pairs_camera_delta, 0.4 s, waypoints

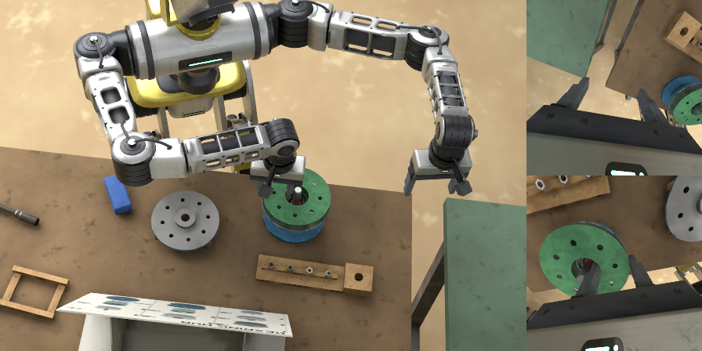R 25 36 1834, -5 53 85, -99 -11 1, 49. L 352 27 1777, -6 53 84, -99 5 -10, 85. Base. Camera 2466, 6 -53 -84

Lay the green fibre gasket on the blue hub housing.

R: position x=+0 y=+3 z=+3 grip=-4 | L: rotation rx=+0.0 ry=-0.1 rz=+0.0 | base forward=+0 left=+0 turn_left=+0.0
